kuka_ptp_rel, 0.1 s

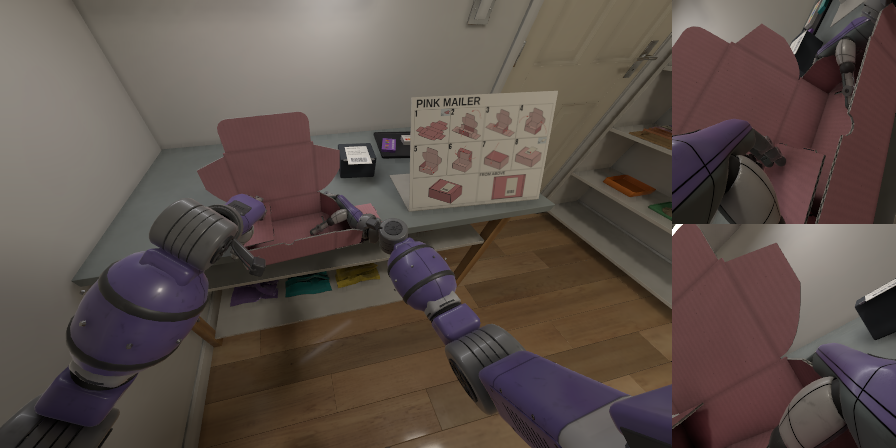R joints 54 13 -14 72 97 -35 -13, 643 -46 804, 19 94 -30, 96 -11 26, 96, tips 18 -9 123, 21 108 123, 4 107 125, -13 107 122. L joints 62 24 -36 122 8 -88 8, 551 107 863, 34 28 -90, -86 48 -18, 96, tips 16 10 123, 21 -96 126, 4 -105 125, -12 -106 122. Torso joints 349. Base. Head -11 46. Camera 187 -16 1230, 68 -14 -72, -20 -98 0

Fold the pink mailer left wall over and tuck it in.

L: PTP_REL {A1 -0.24, A2 1.38, A3 0.07, A4 -0.01, A5 1.53, A6 2.65, A7 -2.03}
L: GRIP(89.7)
L: SET_index({index_x -0.4, index_y -2.8, index_z -0.9})
L: SET_middle({middle_x 0.0, middle_y 1.3, middle_z 0.0})
L: SET_ring({ring_x 0.0, ring_y 1.2, ring_z 0.0})
